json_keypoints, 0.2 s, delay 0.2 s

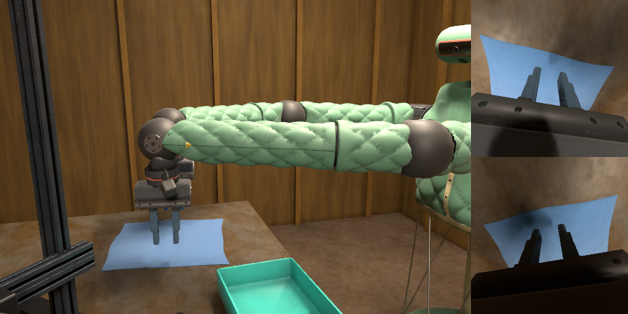R 1031 88 885, 0 0 -100, -99 14 0, 30. L 1062 296 887, 1 0 -100, 99 -14 1, 30. Camera 1083 1115 1240, -20 -95 -22, -98 21 -2
{"right": {"points": [1031.4, 88.5, 1005.4, 1055.9, 84.9, 885.4, 1006.9, 91.9, 885.4]}, "left": {"points": [1061.4, 296.1, 1007.1, 1086.6, 292.5, 887.2, 1037.5, 299.5, 886.9]}}

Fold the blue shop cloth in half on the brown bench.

{"right": {"points": [1034.4, 86.1, 961.1, 1058.7, 82.6, 841.1, 1009.6, 89.2, 841.2]}, "left": {"points": [1063.7, 294.2, 961.8, 1087.8, 291.4, 841.7, 1038.7, 298.0, 841.9]}}
